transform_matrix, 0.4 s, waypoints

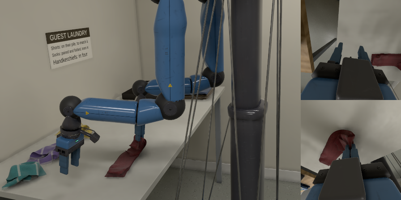R 355 -33 67, 6 12 -99, -50 -86 -13, 7. L 421 351 107, 21 1 -98, 6 -100 0, 50. Base. Camera -318 1105 601, 45 -85 -27, -89 -45 -8
right matrix: 0.865 -0.498 0.061 0.355 -0.502 -0.857 0.117 -0.033 -0.006 -0.131 -0.991 0.067; gripper: 0.007
left matrix: 0.976 0.063 0.208 0.421 0.063 -0.998 0.011 0.351 0.208 0.002 -0.978 0.107; gripper: 0.050
base: 0.000 0.000 0.000

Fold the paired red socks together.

right matrix: 0.896 -0.441 0.044 0.358 -0.444 -0.891 0.092 -0.101 -0.002 -0.102 -0.995 0.089
left matrix: 0.976 0.064 0.207 0.421 0.063 -0.998 0.012 0.351 0.207 0.002 -0.978 0.106
